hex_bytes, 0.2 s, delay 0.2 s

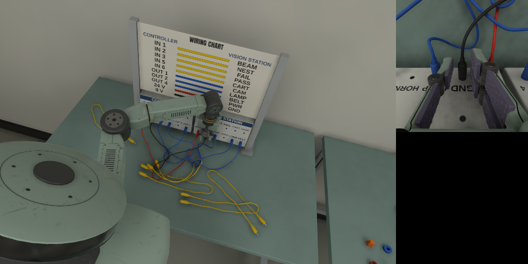R 150 968 829, 4 98 17, -97 0 25, 24. Base. Camera 1041, 9 75 66, 99 -12 0

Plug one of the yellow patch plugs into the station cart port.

9CB9CF7CD7CE8166ACCBE800800800
